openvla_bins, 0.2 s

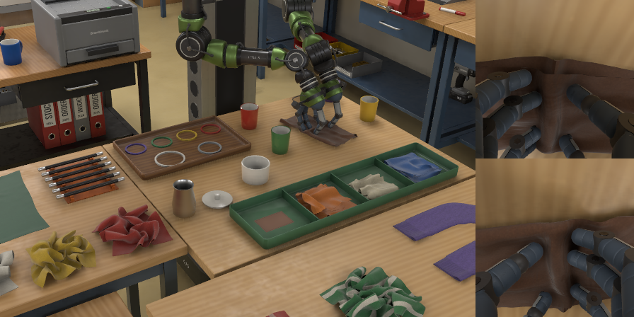R 248 -101 2138, 4 84 55, -67 -38 64, 25, tips 0 -20 145, 12 24 146, -12 19 147. L 302 -126 2182, -6 88 47, 67 38 -63, 28, tips 0 20 146, 12 -30 146, -12 -20 147. Base. Camera 1003, 1 -86 -50

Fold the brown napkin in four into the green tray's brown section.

128 128 128 128 128 128 34 128 130 128 128 127 128 128 126 128 128 128 128 128 128 128 44 128 126 128 128 128 128 128 130 128 128 128 128
